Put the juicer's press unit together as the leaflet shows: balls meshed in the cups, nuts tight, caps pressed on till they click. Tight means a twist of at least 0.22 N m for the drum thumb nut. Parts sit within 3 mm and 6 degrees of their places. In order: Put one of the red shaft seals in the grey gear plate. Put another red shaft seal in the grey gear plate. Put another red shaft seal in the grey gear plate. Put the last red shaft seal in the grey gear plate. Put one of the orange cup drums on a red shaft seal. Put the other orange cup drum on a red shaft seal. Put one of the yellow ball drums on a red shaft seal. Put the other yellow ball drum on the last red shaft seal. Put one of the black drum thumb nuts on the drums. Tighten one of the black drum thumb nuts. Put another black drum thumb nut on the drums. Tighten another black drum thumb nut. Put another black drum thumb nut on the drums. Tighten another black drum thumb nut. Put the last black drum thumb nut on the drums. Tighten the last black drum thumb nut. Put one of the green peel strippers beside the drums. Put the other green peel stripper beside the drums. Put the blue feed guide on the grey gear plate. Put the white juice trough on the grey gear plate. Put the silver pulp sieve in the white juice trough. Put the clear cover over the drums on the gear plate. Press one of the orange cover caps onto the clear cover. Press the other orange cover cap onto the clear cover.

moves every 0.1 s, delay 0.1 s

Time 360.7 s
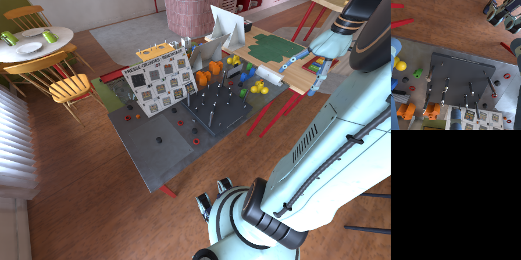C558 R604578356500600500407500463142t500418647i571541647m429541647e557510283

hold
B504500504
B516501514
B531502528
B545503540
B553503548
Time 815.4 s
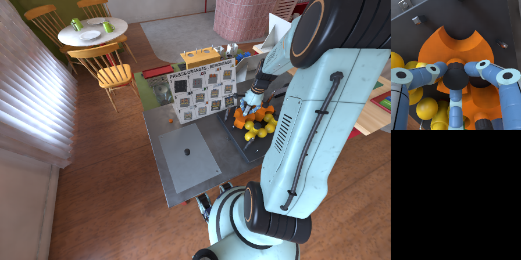C558 R572640367499600499552501585027t500479646i518511645m481511646e554521304

R501499500501503500500
R501499500501505500500
R501500500500505499500
R501500500500505499500
R501499500500505500500
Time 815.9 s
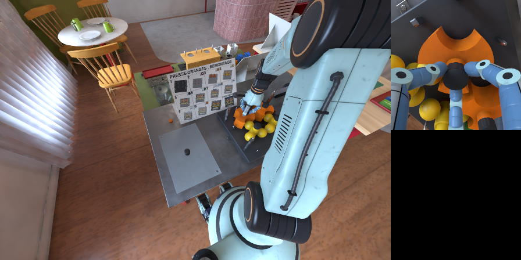C558 R572640367500600500557500582027t500479646i518511645m481511646e554521304

R501499500500504500500
R501500500500503500500
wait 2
Rt500508497i487496494m511490494
Rt500501500i499500500m501500500
Rt500498500i502501500m498501500
Rt500496500i502503500m496502500
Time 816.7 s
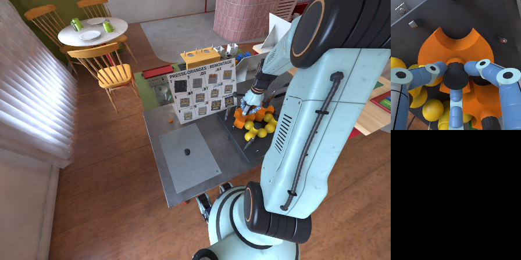C558 R572640367500600500560500580028t500478646i519510646m481512646e554521304

R500500500t500490500i508506500m491504500
Rt500489500i510507500m491504500
Rt500493500i507504500
Ri503502500
Rm499501501
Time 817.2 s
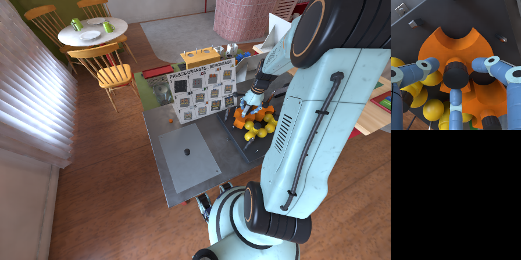C558 R572640367500600500561500579050t500466646i529517646m472516646e554521304

hold
Ri500500501
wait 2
R500495500500499500500
R500489499
R500483500500499500500
R502480502500498500500
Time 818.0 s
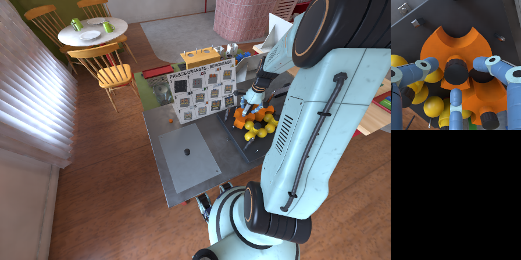C558 R572637367500600500560500580052t500466646i529517647m471517647e553520303

R511481505500497500500
R521485509500497500500
R527492512500497500500
R530498513500497500500
R529501513500497500500
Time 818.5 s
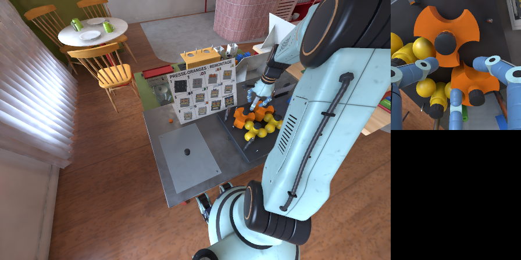C558 R582629371499600500556500583052t500466646i529517647m471517647e556520302

R529501512500497500500
R530500512500497499500
R530501512500497499500
R529506512500496500500
R525512510500496500500
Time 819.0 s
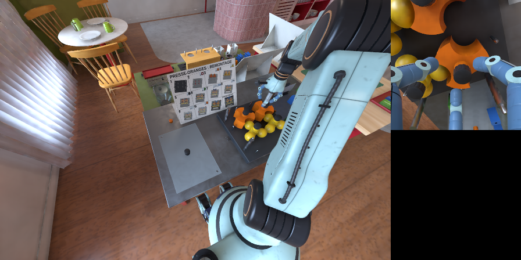C558 R598630378499600500550501586052t500466646i529517647m471517647e564526308

R515518506
R506521502501498499500
R501518500
R499513500500499500500
R499507500500499500500
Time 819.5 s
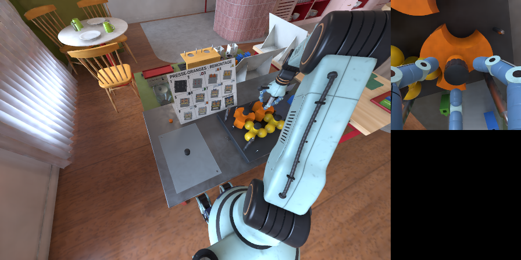C558 R604639380500600500547500588052t500466646i529517647m471517647e569531314

hold
hold
hold
Rt500511501i489494500m511493500
hold
Rt500508500i496498499m507496499
